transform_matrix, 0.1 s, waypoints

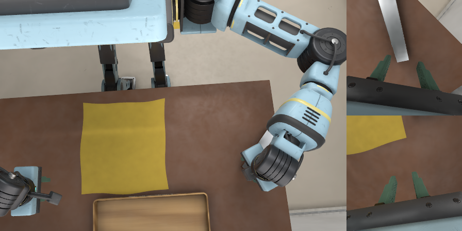R 543 -201 81, 0 0 -100, 100 -1 0, 34. L 518 377 48, 1 0 -100, 91 42 1, 58. Base. Camera 527 155 893, -20 1 -98, 5 100 0
right matrix: 0.010 1.000 -0.001 0.543 1.000 -0.010 -0.001 -0.201 -0.001 -0.001 -1.000 0.081; gripper: 0.034
left matrix: -0.417 0.909 0.008 0.518 0.909 0.417 -0.001 0.377 -0.004 0.007 -1.000 0.048; gripper: 0.058
base: 0.000 0.000 0.000

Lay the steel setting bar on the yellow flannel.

right matrix: 0.006 1.000 0.001 0.543 1.000 -0.006 -0.002 -0.200 -0.002 0.001 -1.000 0.080
left matrix: -0.555 0.831 0.008 0.495 0.832 0.555 0.001 0.395 -0.004 0.007 -1.000 0.046
